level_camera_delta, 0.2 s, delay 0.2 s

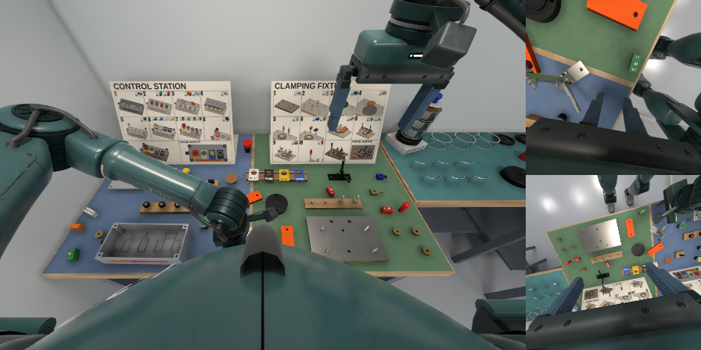R 176 188 271, 0 100 0, -100 0 0, 110. L -62 506 172, 0 100 0, 13 0 -99, 34. Base. Head 0 50. Camera 1429, 0 77 64, 100 0 0

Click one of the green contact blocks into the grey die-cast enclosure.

R500500500 L530469493500500500500 B500500500 E499500
